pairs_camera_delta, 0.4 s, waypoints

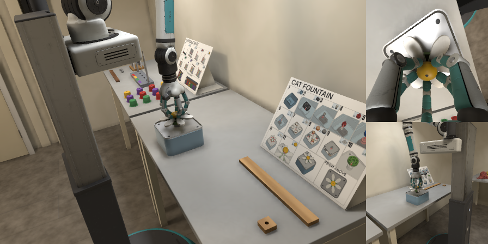R -32 -38 1275, 14 88 45, -47 -34 82, 38, tips 0 -27 145, 26 -8 146, 15 22 145, -17 22 146, -26 -9 145. Base. Camera 686, -14 -88 -45

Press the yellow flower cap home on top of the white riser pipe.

position x=-3 y=-14 z=-8 grip=-15 thumb thumb_x=+0 thumb_y=+3 thumb_z=-1 index index_x=-4 index_y=+1 index_z=-2 middle middle_x=-2 middle_y=-4 middle_z=-1 ring ring_x=+2 ring_y=-3 ring_z=-1 little little_x=+4 little_y=+2 little_z=-2 | base forward=+0 left=+0 turn_left=+0.0
